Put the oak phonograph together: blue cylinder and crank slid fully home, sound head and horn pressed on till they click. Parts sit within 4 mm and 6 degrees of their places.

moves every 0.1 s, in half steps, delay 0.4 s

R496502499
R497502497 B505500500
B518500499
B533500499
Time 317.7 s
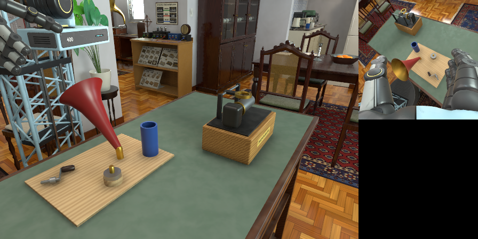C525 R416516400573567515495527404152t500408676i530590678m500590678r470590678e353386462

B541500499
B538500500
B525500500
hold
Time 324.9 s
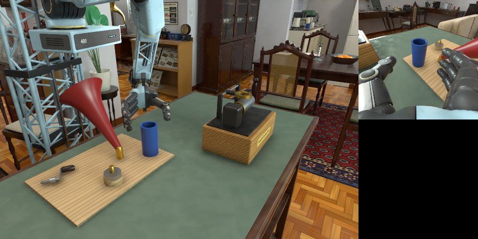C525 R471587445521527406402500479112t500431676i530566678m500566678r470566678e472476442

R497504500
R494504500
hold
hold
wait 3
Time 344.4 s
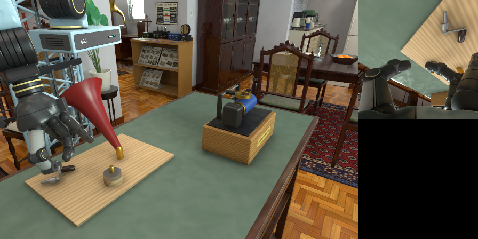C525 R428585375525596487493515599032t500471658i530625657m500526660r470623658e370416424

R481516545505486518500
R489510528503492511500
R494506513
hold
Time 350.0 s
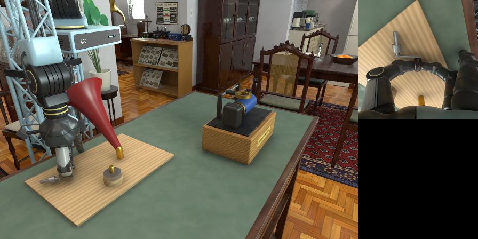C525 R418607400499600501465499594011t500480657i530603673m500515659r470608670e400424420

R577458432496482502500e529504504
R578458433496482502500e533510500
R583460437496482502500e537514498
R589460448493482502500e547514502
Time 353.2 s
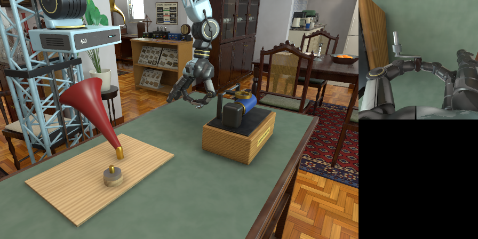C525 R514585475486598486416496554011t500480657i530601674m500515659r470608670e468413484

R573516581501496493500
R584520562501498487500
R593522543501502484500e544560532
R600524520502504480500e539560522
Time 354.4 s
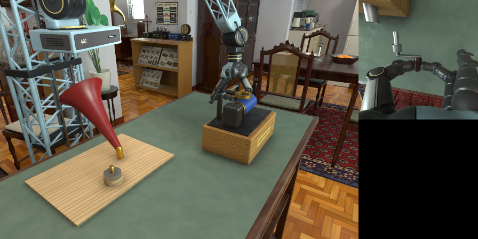C525 R565596510506599486416513553011t500480657i530601674m500515659r470608670e489434505

hold
hold
hold
hold
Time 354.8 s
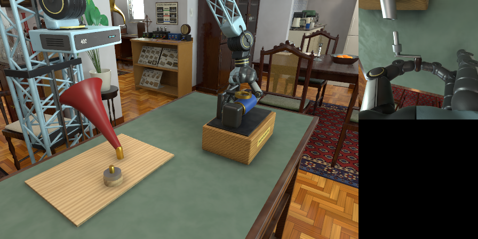C525 R574599506514598486419520556011t500480657i530601674m500515659r470608670e490438505

hold
hold
hold
hold
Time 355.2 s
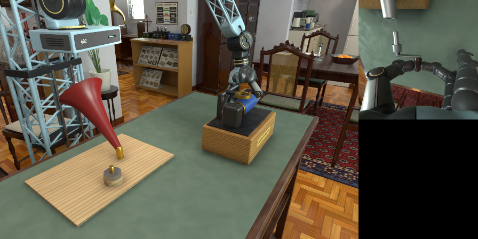C525 R574599506516598486420521556011t500480657i530601674m500515659r470608670e490437506

hold
hold
R497500497
R495500493
R495500490
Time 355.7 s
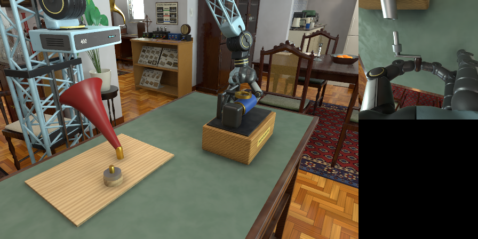C525 R574599506516598486420521556011t500480657i530601674m500515659r470608670e490437506

R494500489499498501500
R494500489
R492500488
R492498488
R491498489
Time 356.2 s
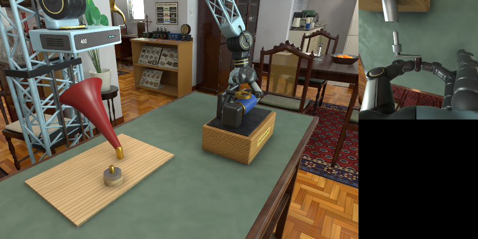C525 R574599504516598486420521556011t500480657i530601674m500515659r470608670e490437505

R491500489
R490500491
R491500489
R490500491
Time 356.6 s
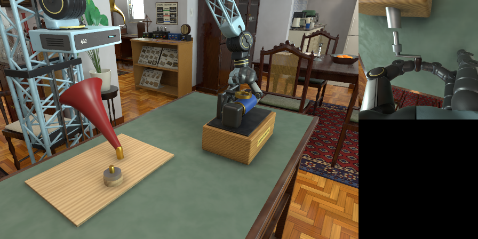C525 R573599502515598486419520555011t500480657i530601674m500515659r470608670e490437504

R491500489
R491500492
R491500492
R490500491
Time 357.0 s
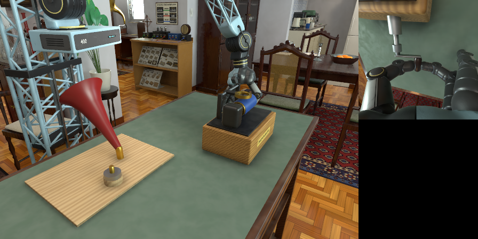C525 R571599500515598486419520555011t500481657i530601674m500515659r470608670e489436503

R491500489
R491500489
R490500491
R491500492
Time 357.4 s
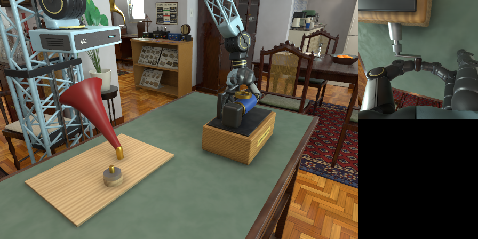C525 R570599498515598486419520555011t500481657i530601674m500515659r470608670e489436502

R492500491
R492500488
R497500500
R500500500
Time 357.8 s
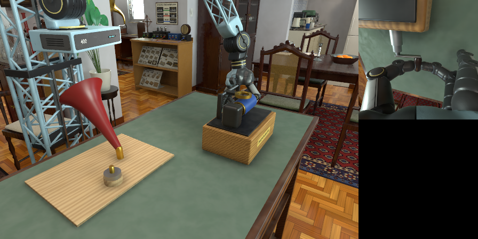C525 R568599497515598486419520555011t500481657i530601674m500515659r470608670e488435500

hold
hold
hold
hold
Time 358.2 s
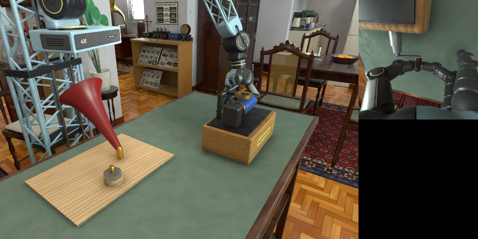C525 R568598497515598486419520555011t500481657i530601674m500515659r470608670e488435500

Rt500505498i500499500m500490495
Rt500501499i500499500m500498499
R499500501t500499500i500501500m500501500
Ri500501500
Rt500499500
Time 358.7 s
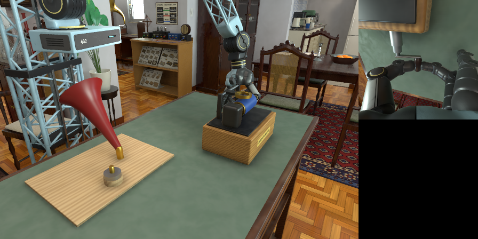C525 R568599496515598486419520555011t500481657i530601674m500515659r470608670e488435500

Rt500499500m500500499
Rt500496500i500510493m500505500r500507495
Rt500492500i500512492m500509500
R496502499t500491501i500514491m500510501r500513490
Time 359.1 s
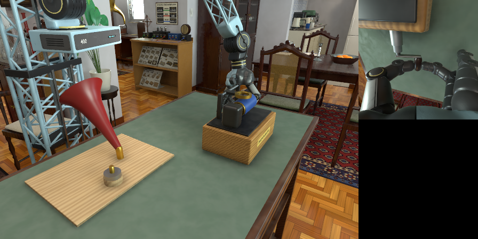C525 R569599496515598486419520555014t500480658i530602674m500517660r470608670e488435500

R496504496t500493500i500515489
R494508495i500512491r500509492
R494508495m500502500
R493506493i500504496
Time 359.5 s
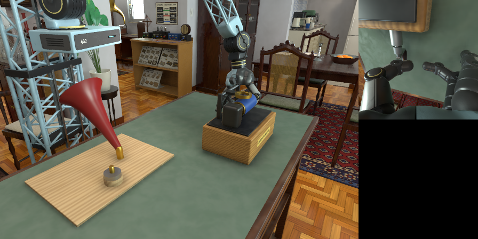C525 R569599497515598486419520555023t500475658i530610668m500522659r470614666e488435500

R493502493r500505496
R492502491t500500501r500503497
R491502489r500505496
R491502489r500502498
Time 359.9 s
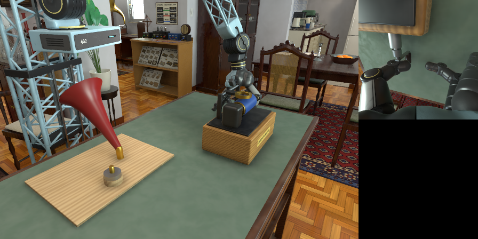C525 R568600496515598486419520555033t500470657i530623659m500527660r470621661e488435500

R490500491
R496500499500500500500t500501500
R497502500
Rt500502500
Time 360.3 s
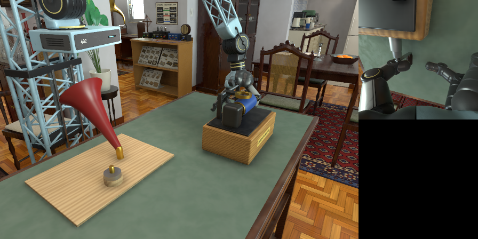C525 R567600494515598486419521555035t500470658i530624657m500527660r470624658e488435500

hold
hold
hold
R497494506m500499500
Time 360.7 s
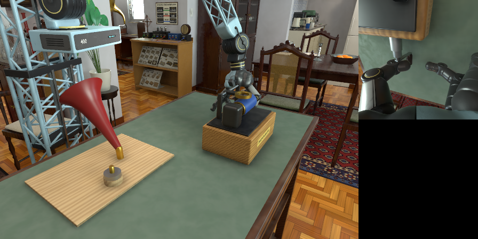C525 R567600494515598486418521554034t500470658i530624657m500527660r470625657e488435500

R499480513
R498458517
R495436517501502499500
R492414512503504500500
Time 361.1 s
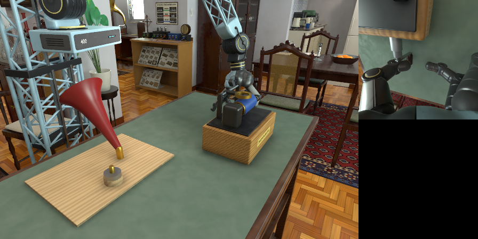C525 R567600494515598486418521554034t500471658i530624657m500527660r470625657e488435500

R489402501506510503500
R490416481512518505500
R492442461519526506500
R496460448523530507500
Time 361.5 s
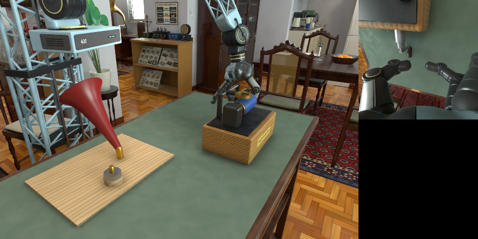C525 R567590498516598486419521555032t500471658i530624657m500527660r470625657e485429500

R497466444525532509500
R497466444526532507500
R494466446526532507500
R493464451525532509500
